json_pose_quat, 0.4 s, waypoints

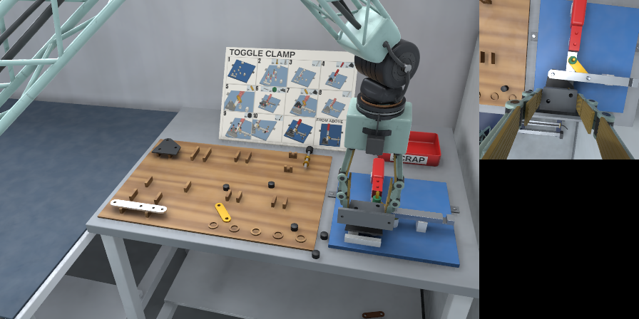R 190 -860 100, 0 0 -100, -56 -83 0, 77. Base. Camera -472 -406 744, 81 -20 -55, -28 -96 -6
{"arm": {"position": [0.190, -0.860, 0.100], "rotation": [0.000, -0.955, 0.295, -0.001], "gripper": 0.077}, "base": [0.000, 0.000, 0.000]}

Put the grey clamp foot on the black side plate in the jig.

{"arm": {"position": [0.191, -0.860, 0.097], "rotation": [0.002, -0.955, 0.297, -0.002], "gripper": 0.068}}
